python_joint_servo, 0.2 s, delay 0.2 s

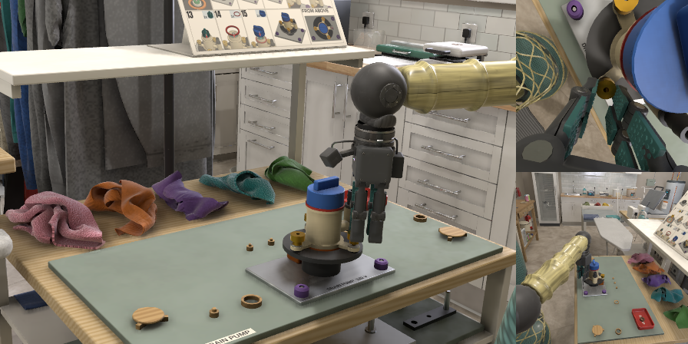R joints 138 59 62 127 -63 -88 21, 540 -249 112, 1 0 -100, 64 -77 0, 22. Torso joints 405. Camera -42 660 533, 64 -71 -30, -73 -68 3
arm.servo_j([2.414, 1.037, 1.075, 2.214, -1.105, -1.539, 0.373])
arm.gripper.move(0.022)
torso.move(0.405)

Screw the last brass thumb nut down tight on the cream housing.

arm.servo_j([2.483, 0.989, 0.995, 2.220, -1.071, -1.484, 1.206])
arm.gripper.move(0.017)
